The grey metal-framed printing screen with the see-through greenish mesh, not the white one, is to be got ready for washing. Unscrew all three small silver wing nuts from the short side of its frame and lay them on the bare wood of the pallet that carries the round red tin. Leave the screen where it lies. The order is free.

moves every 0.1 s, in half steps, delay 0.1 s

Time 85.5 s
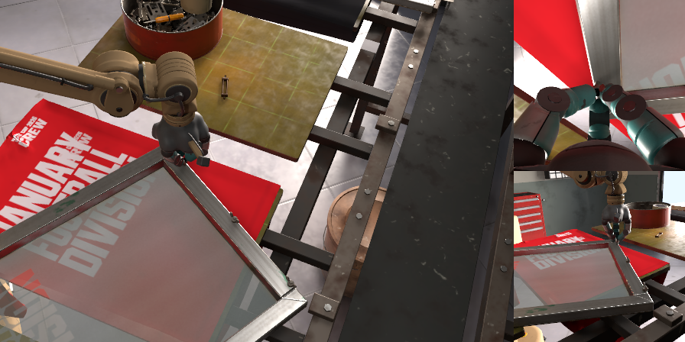C554 R473735430500600500400500499005t500484617i511506620m490506619e375642413

R503504503i503502497
R501504501500508500500t500496500i505503498m495503499
R500502500500546500500t500491501i509505499m490505501
R500500500500586500500t500487502i514508500m487508503
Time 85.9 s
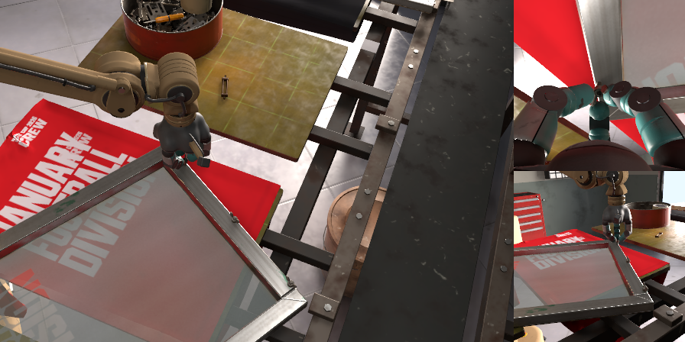C554 R473736430500600500401500512015t500480617i516509617m486508616e375643413

R500498500500606500500t500488502i513508501m486508503
R500498500500610500500i509505502
R500500500500610500500t500495501i505503502m493504501
R500500500500608500500
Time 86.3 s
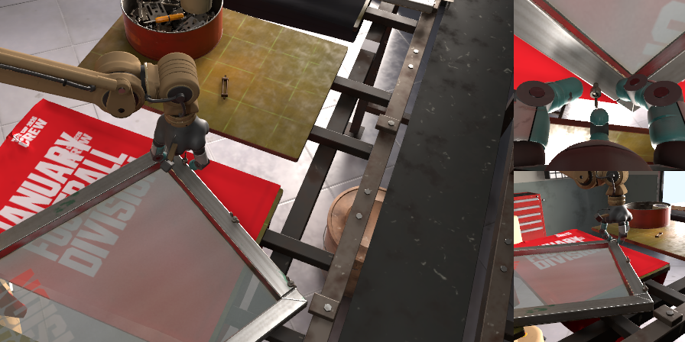C554 R473736430500600500439500579041t500469619i527516619m474515619e375643413

R500500500500608500500
R499498499500610500500
R499498499500610500500
R500498500500610500500
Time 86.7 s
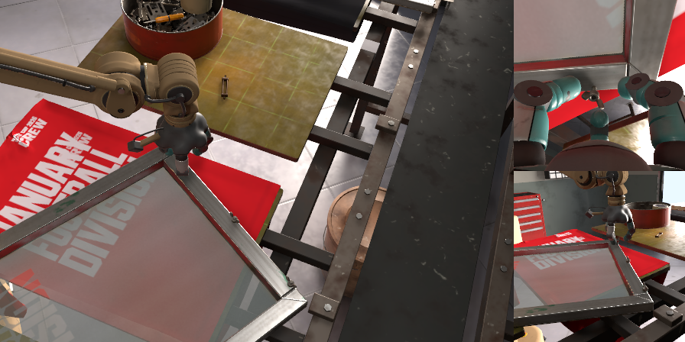C554 R473736430500600500515500599044t500467620i528516619m472516619e375643413

R500500500501610501500
R500500500501610501500
R499500499500608500500
R499498499500608500500
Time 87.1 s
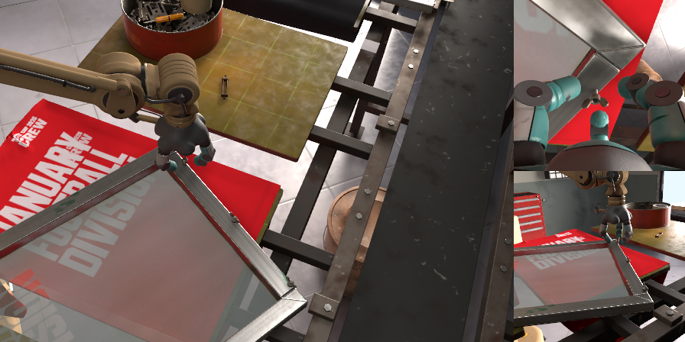C554 R473736430500600500582500558044t500467620i528516619m472516619e375643413

R500498500500610500500
R500498500500610500500
R500500500500610500500
R499500501500610500500
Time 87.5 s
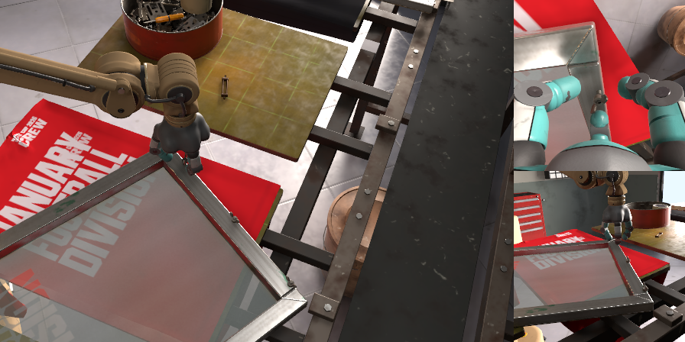C554 R474736430500600500598500481044t500467620i528516619m472516619e375643413

R499500499501610501500
R499498499501608501500
R499498499500608500500
R500498500500610500500
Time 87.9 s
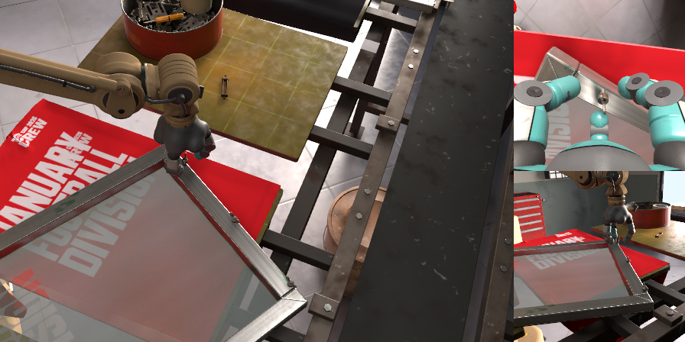C554 R473736430500600501555501416044t500467620i528516619m472516619e375643413

R500500500500610500500
R500500500500610500500
R500500500500610500500
R499498501500602500500
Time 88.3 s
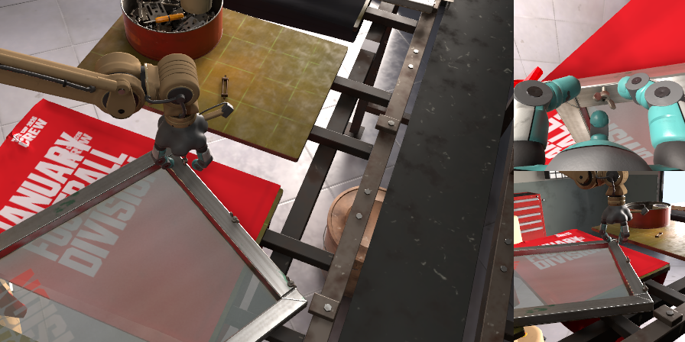C554 R474736430500600501477501403044t500467620i528516619m472516619e375643413

R497498500499564501500
R499500499500524500500
R500500500
hold
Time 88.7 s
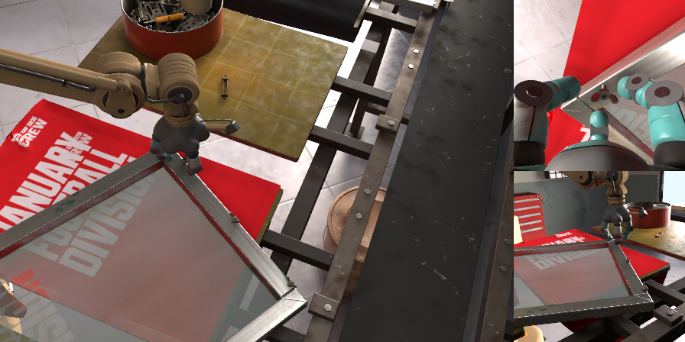C554 R473736430500600501450501413044t500467620i528516619m472516619e375643413

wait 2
R499498499499502501500t500504500i498499500m502499500
R500498497499506501500t500507500i495497500m505497500
R501498499500508500500t500510500i492495500m508495500
R500498497500506500500t500511500i490494502m511494502
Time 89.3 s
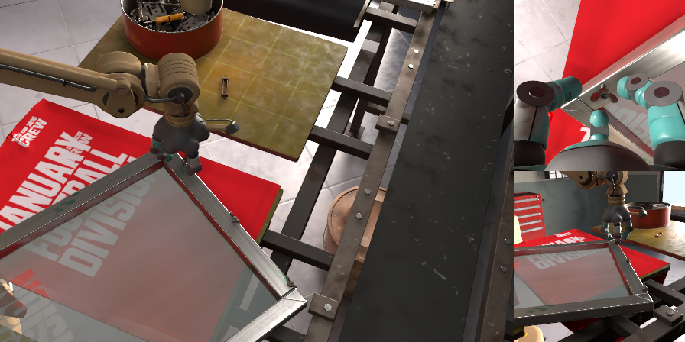C554 R474736430499600500448500415038t500471620i526515619m474515619e375643413

R500498497500506500500t500506500i490494503m510494503
R500498497500506500500t500506499i494497501m506497501
R501498499500508500500i494497500m506497500
R500498497500508500500i494497496m505497496
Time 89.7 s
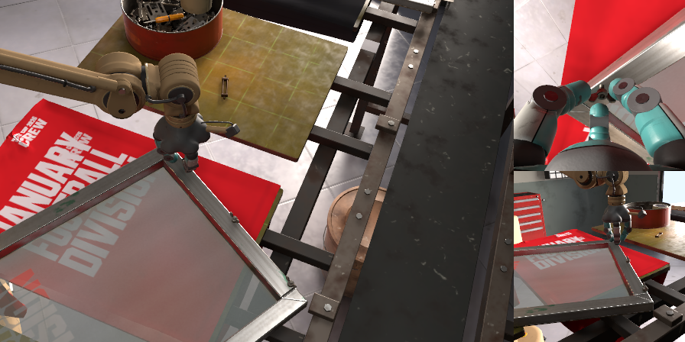C554 R474735430500600500445500417022t500479620i519511623m482511623e375643412

R500498497500506500500t500504497i493496494m506496495
Rt500503498
R496498504500488500500t500503498i495497496
R493498507500468500500m504498497
